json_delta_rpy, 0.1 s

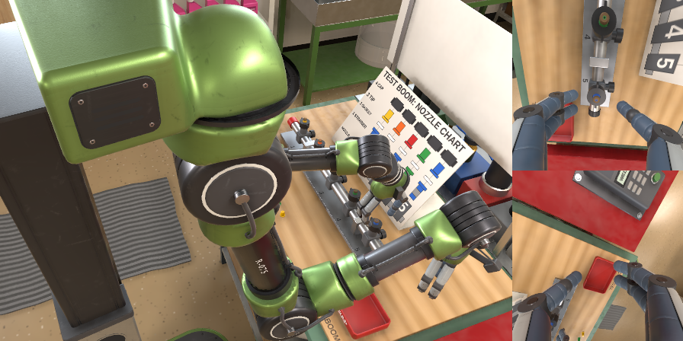R 513 -300 1090, -15 -6 -99, -92 -37 16, 45, tips 0 -31 146, 12 31 147, -12 31 147. L 574 -69 1020, 0 0 -100, 99 -14 0, 55, tips 0 36 146, 12 -36 147, -12 -36 147. Base. Camera -74 -560 1904, 35 61 -70, 88 -47 3

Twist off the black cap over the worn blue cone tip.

{"right": {"grip": 0.22, "index": {"index_x": 0.0, "index_y": 1.1, "index_z": -0.5}, "middle": {"middle_x": 0.0, "middle_y": 1.1, "middle_z": -0.5}}, "left": {"grip": 0.38, "thumb": {"thumb_x": 0.0, "thumb_y": -2.7, "thumb_z": -0.7}, "index": {"index_x": 0.0, "index_y": 1.5, "index_z": -0.7}, "middle": {"middle_x": 0.0, "middle_y": 1.5, "middle_z": -0.7}}}
